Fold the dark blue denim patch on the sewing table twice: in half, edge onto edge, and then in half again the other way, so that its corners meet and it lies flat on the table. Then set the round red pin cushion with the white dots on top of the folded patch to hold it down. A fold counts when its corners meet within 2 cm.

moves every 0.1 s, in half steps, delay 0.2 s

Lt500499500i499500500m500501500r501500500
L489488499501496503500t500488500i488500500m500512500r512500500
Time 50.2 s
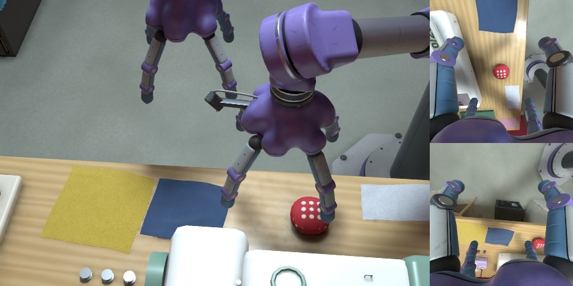C552 R480674431500600500572500431195t500390679i609500679m500609679r391500679 L521674371500600500443500582196t500610679i610500679m500390679r390500679

L471466498502490508500i488500500m500512500r512500500
L456448497502486513500t500490500i489500500m500511500r511500500
L449438497502484517500t500494500i489500500m500511500r511500500
L447436497502482517500t500495500i489500500m500511500r511500500
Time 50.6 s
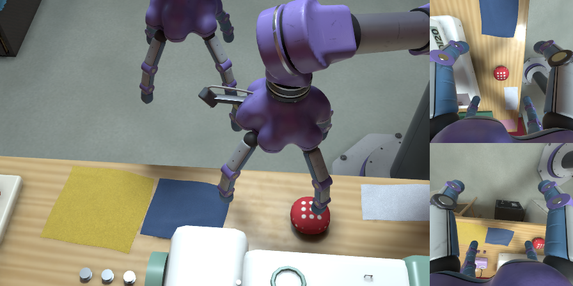C552 R480674431500600500572500431195t500390679i609500679m500609679r391500679 L517669371496600501439497579178t500599679i598500679m500402679r402500679

L449434497504482518500t500495500i489500500m500511500r511500500
L447430497504482518500t500493500i489500500m500511500r511500500
L444424495505478521500t500492500i489500500m500511500r511500500
L441418491504474522500t500492500i489500500m500511500r511500500
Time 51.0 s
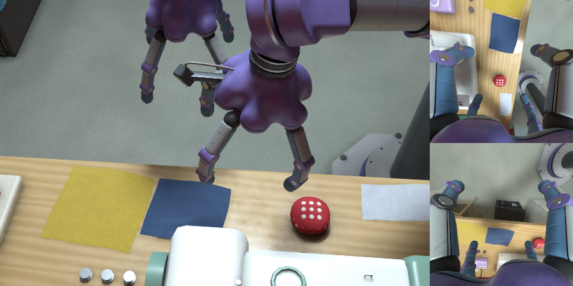C552 R480674431500600500572500431195t500390679i609500679m500609679r391500679 L506656370485599502430488570158t500592679i586500679m500414679r414500679

L443418487503472524500t500492500i489500500m500511500r511500500
L442418480501470528500t500491500i488500500m500512500r512500500
L438420471502466530500t500491500i488500500m500512500r512500500
L438424460500462534500t500491500i488500500m500512500r512500500
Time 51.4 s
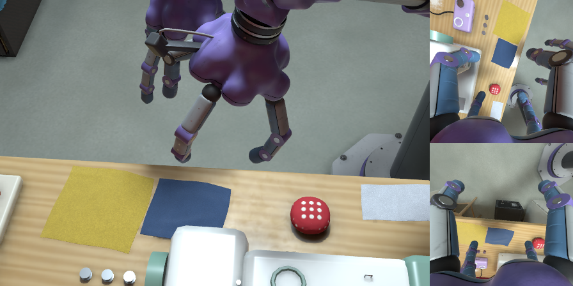C552 R480673431500600500572500431195t500390679i609500679m500609679r391500679 L493639368470595500421475556134t500581679i572500679m500428679r428500679

L443432446496460537500t500491500i488500500m500512500r512500500
L449444434491458538500t500489500i488500500m500512500r512500500
L456456422487456541500t500488500i487500500m500513500r513500500
L465468413483458543500t500488500i487500500m500513500r513500500
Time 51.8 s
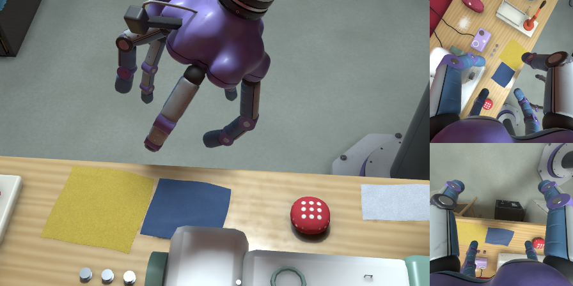C552 R480673431500600500572500431195t500390679i609500679m500609679r391500679 L480623358450586488416456533108t500570679i558500679m500442679r442500679

L476476410479460543500t500487500i487500500m500513500r513500500
L485478410475464546500t500487500i487500500m500513500r513500500
L493478412473466547500t500487500i488500500m500512500r512500500
L504476418467470548500t500487500i494500500m500506500r506500500
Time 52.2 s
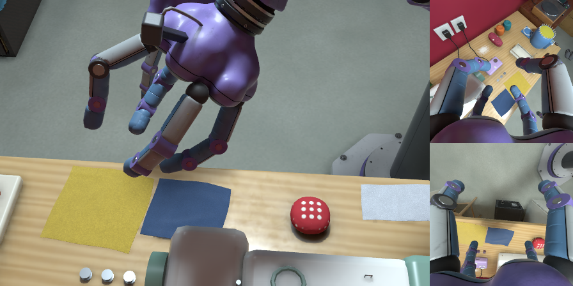C552 R481674431500600500572500431195t500390679i609500679m500609679r391500679 L473615340435566462425436515077t500554679i543500679m500457679r457500679

L514472428463474551500t500487499i495500499m500505499r505500499
L520470447459482551500t500498499i496500499m500504499r504500499
L522468468458490548500t500497498i491500497m500509497r509500497
L521470495458500543500t500496500i499500500m500501500r501500500
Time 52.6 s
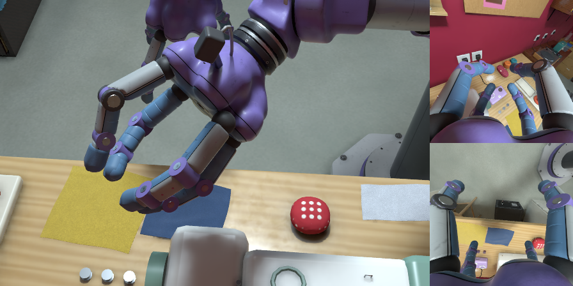C552 R480674431500600500572500431195t500390679i609500679m500609679r391500679 L473608323429531437447417519052t500537679i534500679m500466679r466500679

L521472520456510540500t500497501
L514482542457518534500t500497501
L505496557463522523500t500500499i499500500m500501500r501500500
L501502562466524516500t500498500i501500500m500499500r499500500
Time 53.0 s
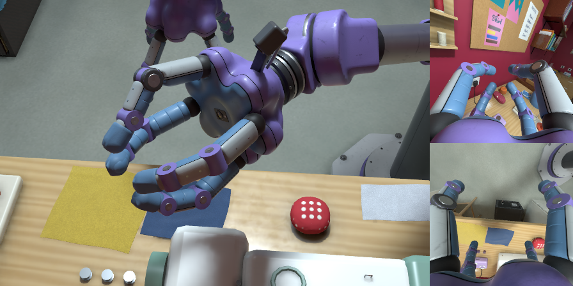C552 R481674431500600500572500431195t500390679i609500679m500609679r391500679 L477600323424491436474414544046t500535679i531500678m500469678r469500678

L500504550476520510500t500498500
L498508533485516506500
L497510526490512501500
L497512523492510498500
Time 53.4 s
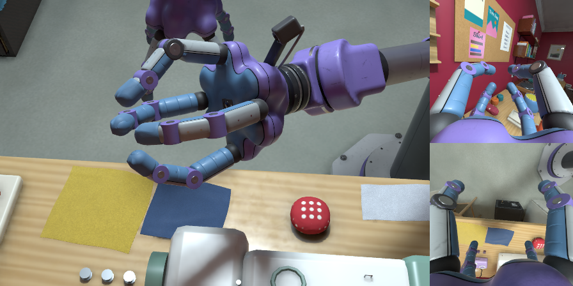C552 R481673431500600500572500431195t500390679i609500679m500609679r391500679 L476600334417472451490422562045t500533679i532500679m500468679r468500679

L497510523492510498500
L495510522495510497500
L498510521495510497500
L497508523494510499500
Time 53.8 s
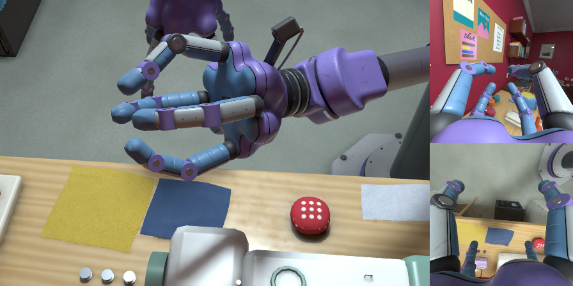C552 R480674431500600500572500431195t500390679i609500679m500609679r391500679 L475602340414469459494426567045t500532679i532500679m500468679r468500679

L495508522494510499500
L495508522494510499500
L489526542489518494500
L479552573484532487500
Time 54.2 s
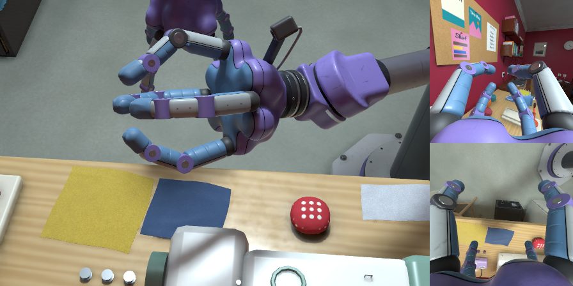C552 R480674431500600500572500431195t500390679i609500679m500609679r391500679 L474603345411469466498429570045t500532679i532500679m500468679r468500679

L473574588484540480500
L474584586487540475500
L478588574489536469500
L482592567493532467500
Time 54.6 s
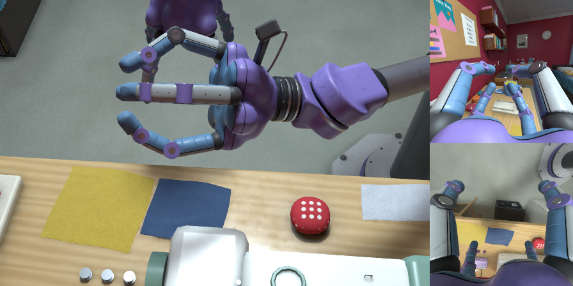C552 R480674431500600500572500431195t500390679i609500679m500609679r391500679 L470615360404476489507436577045t500532679i532500679m500468679r468500679

L487596557494528465500
L491600550494526460500
L497602539495522459500
L503600531496518457500
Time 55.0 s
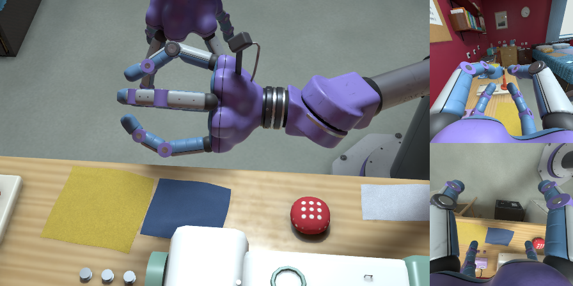C552 R480673431500600500572500431195t500390679i609500679m500609679r391500679 L466636374401499510508438578045t500532679i532500679m500468679r468500679

L511598522497516455500
L516594513495512454500
L522596505495508454500
L527592501496504452500
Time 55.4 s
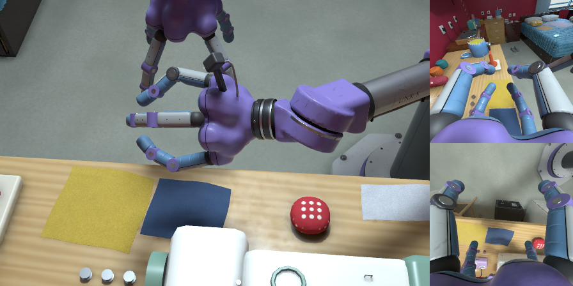C552 R480673431500600500572500431195t500390679i609500679m500609679r391500679 L467657381407529522499439579045t500532679i532500679m500468679r468500679

L533586493494502451500
L539580487493500455500
L540570481493496458500
L542564477492494459500
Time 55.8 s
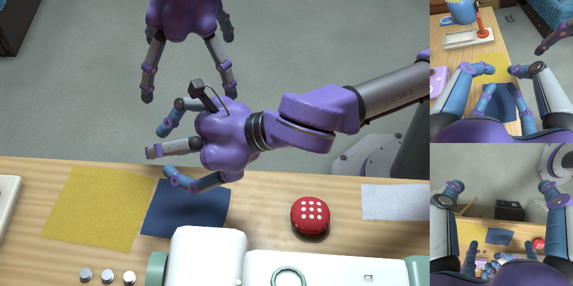C552 R480674431500600500572500431195t500390679i609500679m500609679r391500679 L474678380422559523482445581045t500532679i532500679m500468679r468500679

L541552474491494461500
L543548475491494466500
L531532480493494476500
hold
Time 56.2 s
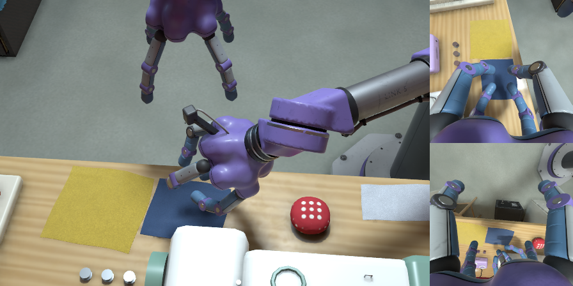C552 R481674431500600500572500431195t500390679i609500679m500609679r391500679 L484691375441579516465456583045t500532679i532500679m500468679r468500679

hold
L500500500
hold
L500506500501500498500
L500526500
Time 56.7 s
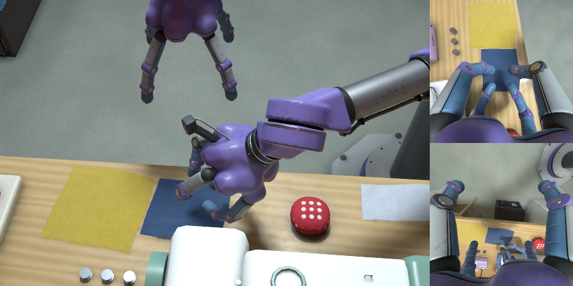C552 R481674431500600500572500431195t500390679i609500679m500609679r391500679 L487694373447584513460461583045t500532679i532500679m500468679r468500679

L500546496
L498554495
L498548495
L500540496
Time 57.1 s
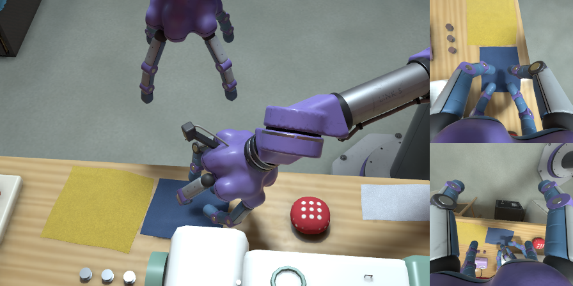C552 R480673431500600500572500431195t500390679i609500679m500609679r391500679 L487698373448584514460461583045t500532679i532500679m500468679r468500679

L500530496
hold
L498504499
hold
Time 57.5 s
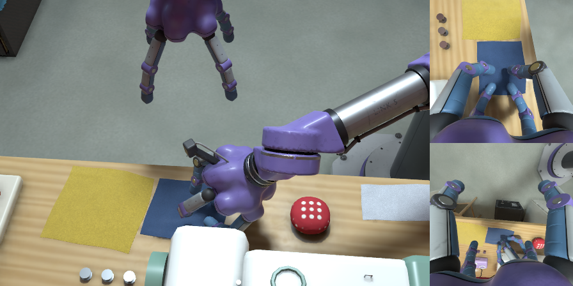C552 R480673431500600500572500431195t500390679i609500679m500609679r391500679 L487708372447584514460461583045t500532679i532500679m500468679r468500679

hold
hold
L502502501
L500504500
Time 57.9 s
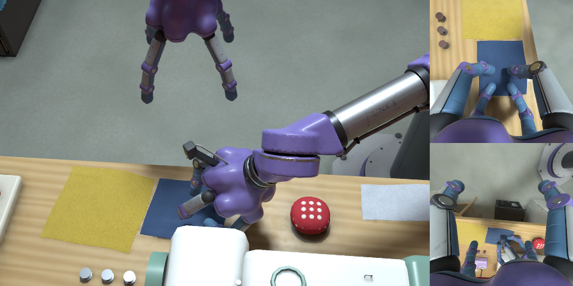C552 R480674431500600500572500431195t500390679i609500679m500609679r391500679 L487709372447584514460461583045t500532679i532500679m500468679r468500679

L500506500
L500504500
L500504500
L500504500
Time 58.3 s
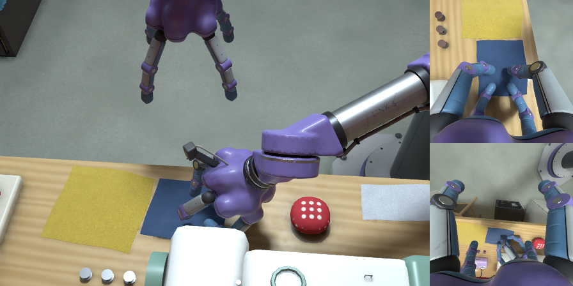C552 R480674431500600500572500431195t500390679i609500679m500609679r391500679 L487710372447584514460461583045t500532679i532500679m500468679r468500679

hold
hold
L516504500497500496500m499499501r499499501
L532504499498498492500
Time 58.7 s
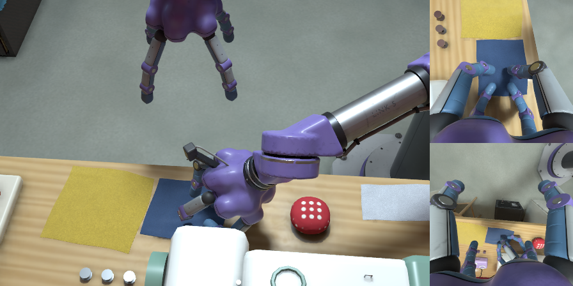C552 R481673431500600500572500431195t500390679i609500679m500609679r391500679 L487710372447584514460461583044t500532679i532500679m500469678r468501678

L547506501498496487500
L553506499497496485500m499498501
L559506500496496482500r498499501
L562506499496496482500m498497501r497499501
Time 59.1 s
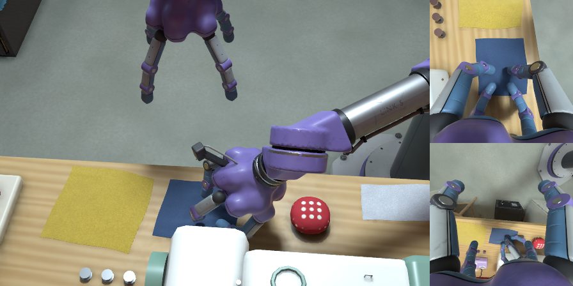C552 R480674431500600500572500431195t500390679i609500679m500609679r391500679 L494710372452587511456465583043t500532679i532500679m501469678r469501678

L561506501496496482500
L557506499498496483500m498496501
L550506500497496485500m499496502r496498502
L539506499498498487500
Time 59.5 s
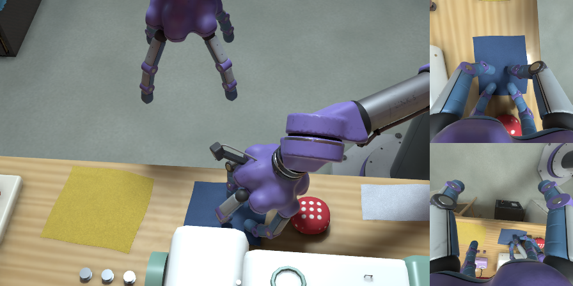C552 R481673431500600500572500431195t500390679i609500679m500609679r391500679 L506711372463592507450473582044t500532679i532500679m500469678r469501678

L524506502500500491500r496498502
L511504501
L504490502m498497501
L499476502t500506500i506500500m498490501r489499501
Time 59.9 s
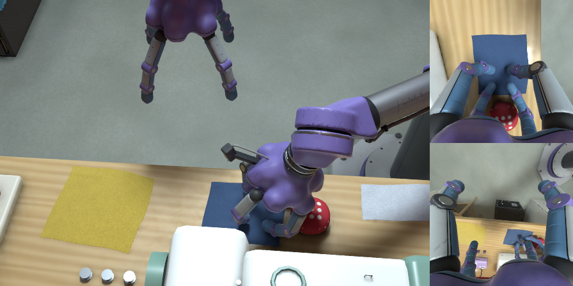C552 R481673431500600500572500431195t500390679i609500679m500609679r391500679 L513711371468595506448478582045t500532679i532500679m501468679r469500679

L492470502t500517500i516500500m499482500r481500500
L485470503m501486499r486501499
L478476504499498497500t500510500m501492499r492501499
L473480504
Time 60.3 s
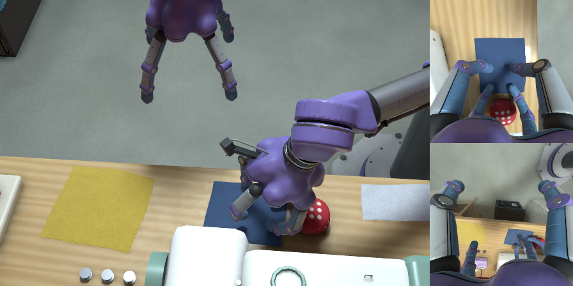C552 R481674431500600500572500431195t500390679i609500679m500609679r391500679 L513706372469595506448478582068t500543679i541500679m499456680r455499680

L470484504i502500500
L468484505
L465486506500498500500
L465488506
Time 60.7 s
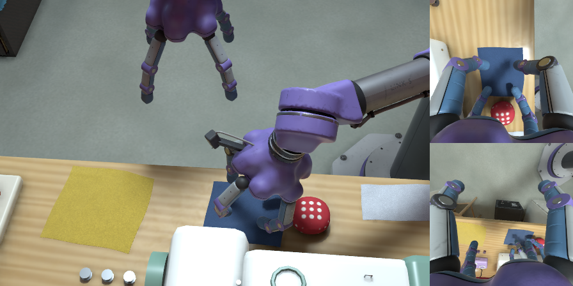C552 R481673431500600500572500431195t500390679i609500679m500609679r391500679 L507702373471595506447479582078t500549679i548500679m500451679r451500679

L465488506
L468488505500500500500
L480490503
hold
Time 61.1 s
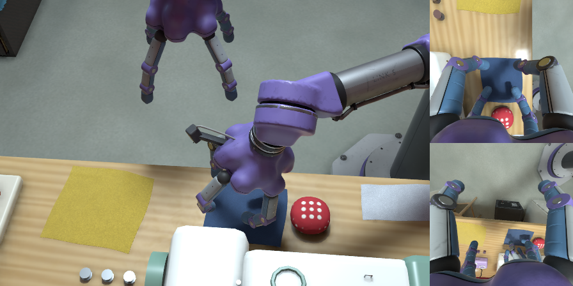C552 R481673431500600500572500431195t500390679i609500679m500609679r391500679 L500700374471595505446479581078t500549679i549500679m500451679r451500679

L500500500
hold
hold
L503526499500502500500
L504550497500506500500
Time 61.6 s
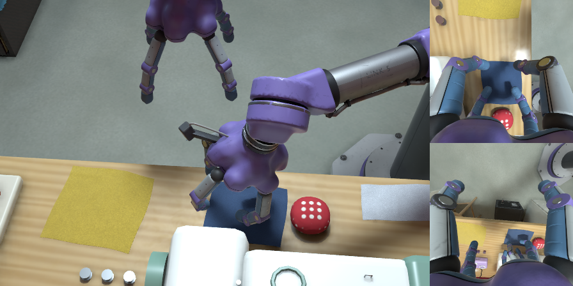C552 R480674431500600500572500431195t500390679i609500679m500609679r391500679 L498699374471596505446479581078t500549679i549500679m500451679r451500679

L505554498500508500500
L503540499499506502500
L503524499499504502500
L501508498
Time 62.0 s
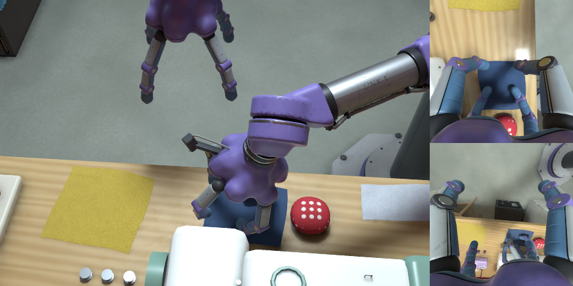C552 R480674431500600500572500431195t500390679i609500679m500609679r391500679 L499708374471596507449479583078t500549679i549500679m500451679r451500679

hold
hold
hold
L500502500
L500506500
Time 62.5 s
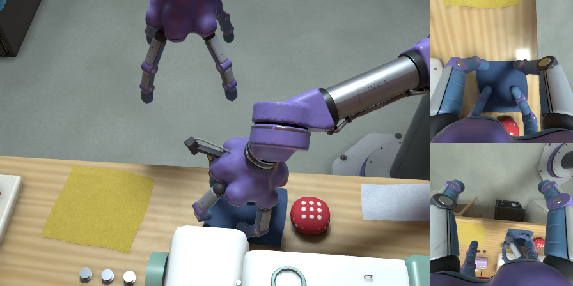C552 R480674431500600500572500431195t500390679i609500679m500609679r391500679 L499710374471595507450479584078t500549679i549500679m500451679r451500679

L500508500
L500508500
L500508500
hold
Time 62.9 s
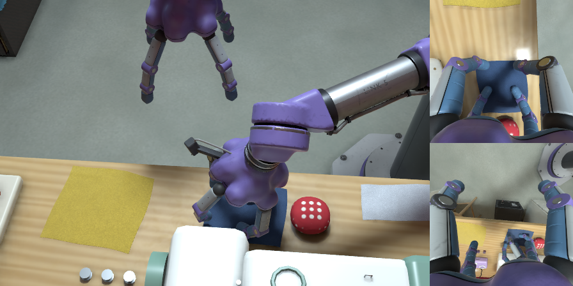C552 R481673431500600500572500431195t500390679i609500679m500609679r391500679 L499710374471595507450479584078t500549679i549500679m500452679r451500678

hold
hold
L502508501t500495500i495500500m500504500r504499500
L504510500
L507510499t500495500
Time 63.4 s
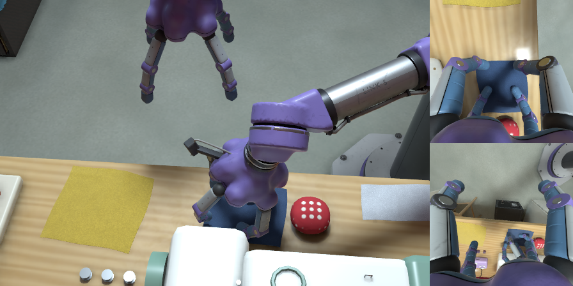C552 R481673431500600500572500431195t500390679i609500679m500609679r391500679 L499710374471596506450479584077t500549679i549500679m500452678r452501678

L505510498t500495500i495500500m499503501r503499501
L505510498t500495500i495500500m499503501r503499501
L505510498t500495500i495500500m499503501r503498501
L506510501t500495500i495500500m499504501r503498501
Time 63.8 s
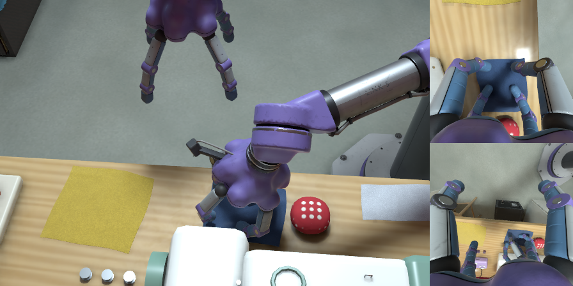C552 R481673431500600500572500431195t500390679i609500679m500609679r391500679 L500710374471595506450479584065t500542679i543500679m501457678r457502678

L506508501t500496500i495500500m498504501r503498501
L506508501t500496500i495500500m498504500r503498501
L505508498t500496500i495500500m498504500r504498501
L505508498t500496500i495500500m498504500r504498500
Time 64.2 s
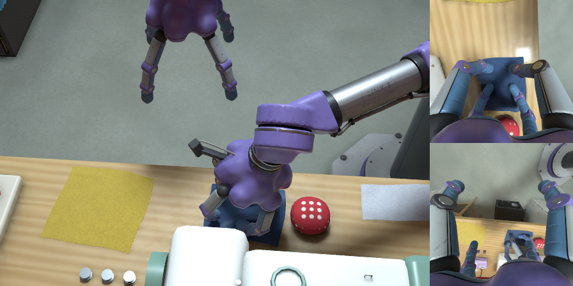C552 R481673431500600500572500431195t500390679i609500679m500609679r391500679 L501711373471595506450479584053t500536679i537500679m502463679r462502678

L505508498t500496500i495500500m499504500r504498500
L507508499t500496500i495500500m499504501r504498501
L507508499t500496500i495500500m499503501
L505508498t500496500i495500500m499503501r503499501
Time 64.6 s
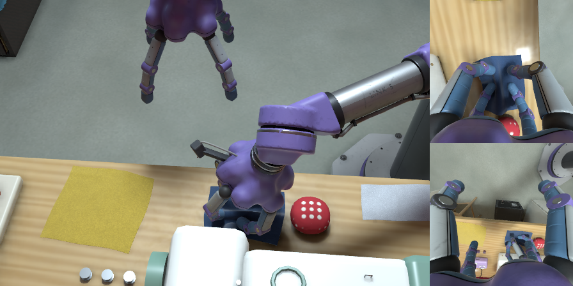C552 R481673431500600500572500431195t500390679i609500679m500609679r391500679 L501711373471595507450479584043t500531679i531500679m501469678r468501678

L505508498t500496500i495500500m499504501r504499501
L507508499t500496500i495500500m499504501
L507508499t500496501i495500500m499504501r504498501
L507508499t500495500i494500499m498504500r504498500
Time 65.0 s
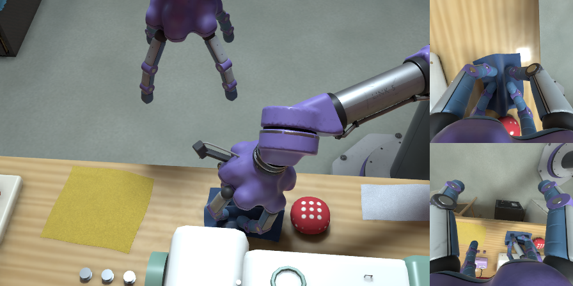C552 R481673431500600500572500431195t500390679i609500679m500609679r391500679 L502711373471595506450479584034t500526679i526500679m501473678r473502678

Lt500495500i494500500m498504501r504498501
L504508500t500494500i495500500m498504501r504499501
L505506498t500495500i495500500m499504501r503499501
L507508499t500495500i494500500m499504501r504499501
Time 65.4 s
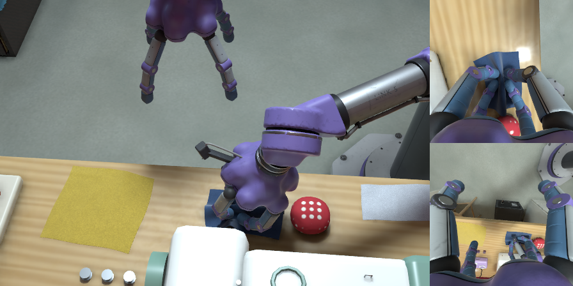C552 R481673431500600500572500431195t500390679i609500679m500609679r391500679 L503712373471595506450479584021t500520679i520500679m501480678r480501678

Lt500494500i494500500m499504501r504499501
L504508500t500494500i494500500m499504501r504499501
L505510498t500494499i493500499m499505500r505499500
Lt500492499i491501499m499506500r505498500
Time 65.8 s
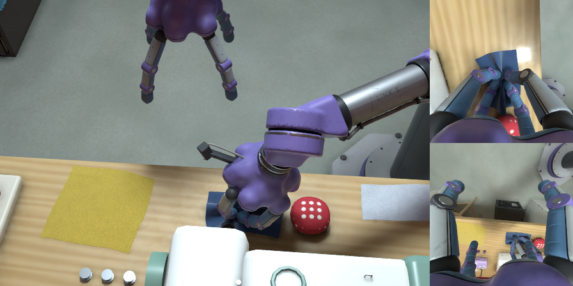C552 R481673431500600500572500431195t500390679i609500679m500609679r391500679 L504712373471595506450479584008t500514680i515500680m501487679r486501679

L504510500t500491499i490501500m498506500r506498500
L504510502t500495498i493501497m498506501r502497499
Lt500490495i484501494m498509496r509497496
Lt500486492i478501490m498515492r515497492
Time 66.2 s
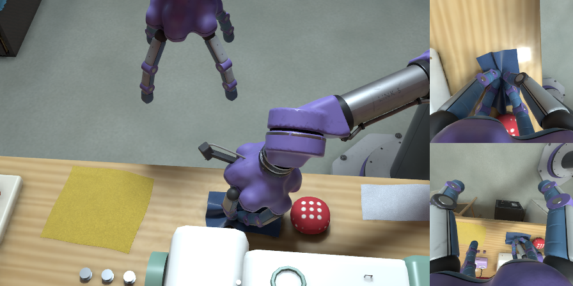C552 R481673431500600500572500431195t500390679i609500679m500609679r391500679 L504711372470595506450479584003t500512683i515499685m502490681r488503681

Lt500486493i478501491
hold
hold
L501498503
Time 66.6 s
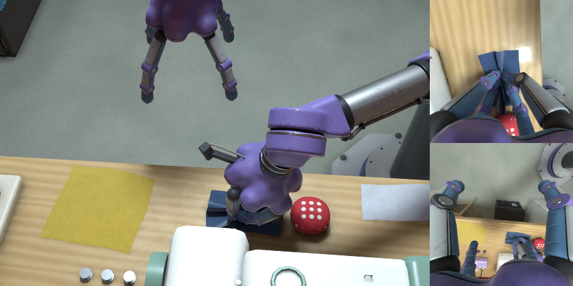C552 R481673431500600500572500431195t500390679i609500679m500609679r391500679 L505711372470595506450479584001t500511682i514499685m502491681r488503681

L501480503
L502458501
L500444500499504502500t500489494i482501492m498512494r512498494
L498452499496520507500t500490495m498511495
